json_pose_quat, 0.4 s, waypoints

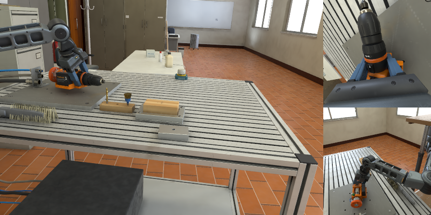R 955 -120 78, 40 -19 -90, -83 35 -44, 54. Camera -102 -499 343, 94 3 -33, 5 -100 4
{"arm": {"position": [0.955, -0.120, 0.078], "rotation": [0.119, -0.537, 0.812, -0.195], "gripper": 0.054}}

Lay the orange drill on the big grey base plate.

{"arm": {"position": [0.958, -0.102, 0.058], "rotation": [0.124, -0.537, 0.812, -0.193], "gripper": 0.044}}
